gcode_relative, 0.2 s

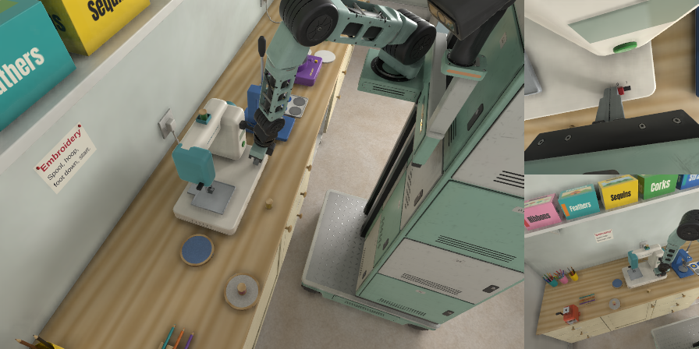R 583 149 61, 20 0 -98, 0 -100 0, 0. Camera 313 839 966, 20 -57 -80, -94 -34 0

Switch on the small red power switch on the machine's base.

G91 G1 X-0.4 Y-4.9 Z0.1 A0.0 B0.0 C0.0 S4.8
